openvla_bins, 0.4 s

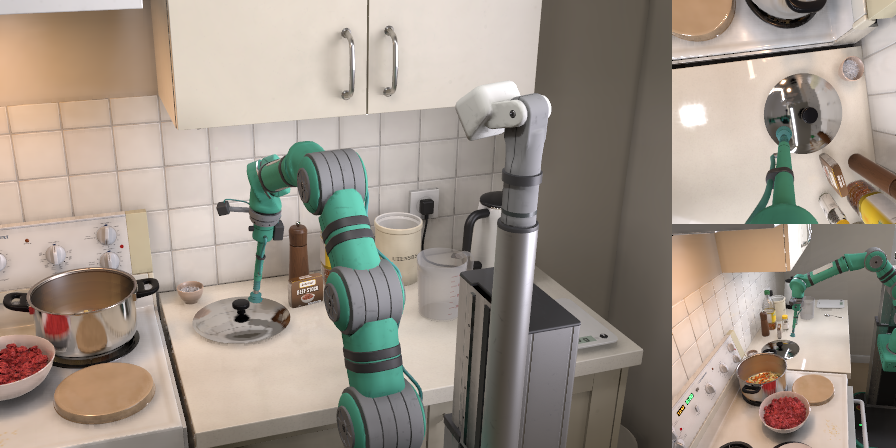R -183 171 1883, -14 87 48, -29 -49 82, 40. Camera 952, 0 -93 -37

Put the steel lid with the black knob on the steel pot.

138 135 147 129 126 130 255
